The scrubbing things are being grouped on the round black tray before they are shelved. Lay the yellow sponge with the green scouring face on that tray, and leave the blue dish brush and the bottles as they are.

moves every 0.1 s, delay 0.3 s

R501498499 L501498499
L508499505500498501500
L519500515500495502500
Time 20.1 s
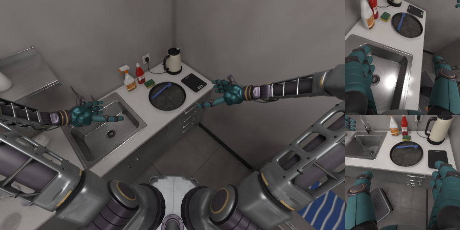C558 R563685408432560543559510580202t500381732i537616735m500616735r463616735e620548298 L394699380556562555581475447202t500620732i537383734m500383734r463383734e379549286

L531500525500492502500
L537500533500489503500
R501499498 L536501535500488504500
R501499498 L532501533500488504500
L528501531501489504500e504502510
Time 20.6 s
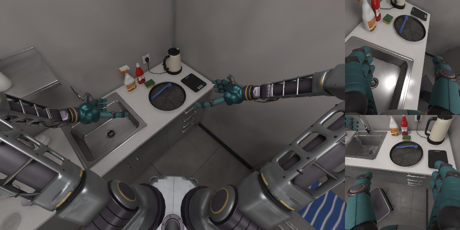C558 R563685408432560542559510580202t500381732i537616735m500616735r463616735e620548298 L402700389550563559585476454202t500620732i537383735m500383735r463383735e381548287

L524501528501490503500e506503514
L521501525500490503500e513501520
R500498499 L520501524500490503500
L520502524501491503500
L518502524501491503500
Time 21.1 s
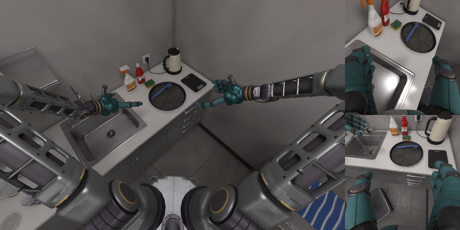C558 R563685408432560543559510580202t500381732i537616735m500616735r463616735e620548298 L416702407533566567594481472202t500619732i537383735m500383735r463383735e385547293

L517501525500490503500e530500530
L515501522500491503500e531500529
L511501517500493503500e528500524
L508500512501495503500e524501520
L507500510501495502500e522501517
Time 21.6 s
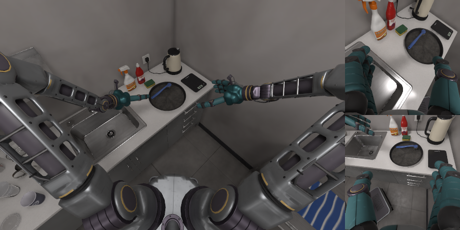C558 R563685408432560543559510580202t500381732i537616735m500616735r463616735e619548298 L426704421519567571598484488202t500619732i537383735m500383735r463383735e396547306

L507500510500495502500e524501518
L507501510500495502500e530500519
L507501511500496502500e538499521
L507501511500496502500e547498522
L507500511500495502500e555498522
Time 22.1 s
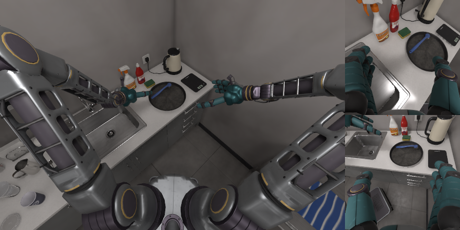C558 R563685408432560543559510580202t500381732i537616735m500616735r463616735e619548298 L430705428510568573599488497202t500619732i537383735m500383735r463383735e408547315

L507500512500494502500e561500522
L507501512500494503500e565503521
L507501513500495503500e568506519
L507501513501494503500e569509517
L507500513501494503500e568512515
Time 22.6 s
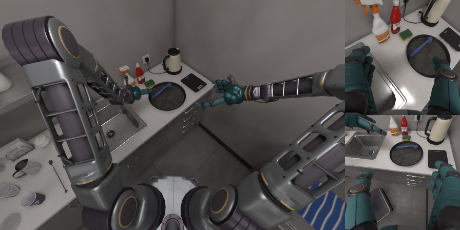C558 R563686408432559543559510580202t500381732i537616735m500616735r463616735e619548298 L433707435504568573599489505202t500619732i537383735m500383735r463383735e429545324

L507500513501494503500e568514513
L508502515500493503500e573520512
L510504520500492504500e585529511
L513504525501491504500e591537509
L513504526501490505500e587542506
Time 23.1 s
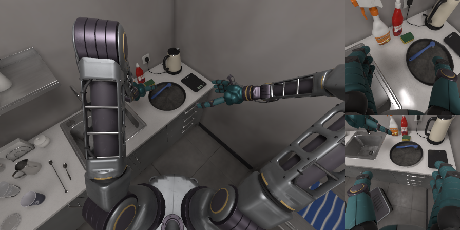C558 R563685408432559543559510580202t500381732i537616735m500616735r463616735e619548297 L436708442496568573599491514202t500619732i537383735m500383735r463383735e459548331

L513506528501489505500e583548503
L514508532501488505500e576555503
L516510536501488505500e566558503
L517512541502487506500
L517516545502486506500
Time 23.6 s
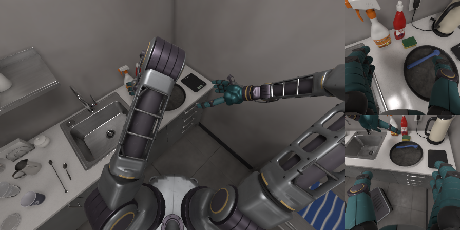C558 R563685408432559543559510580202t500381732i537616735m500616735r463616735e619548297 L442711457481569570595496530202t500619732i537383735m500383735r463383735e495564335

L517521546502486505500
R498498499 L513525545502488505500e506564523
L508528540502490504500e489557527
L502528535503492503500e480553527
L498526525503496502500e480545522
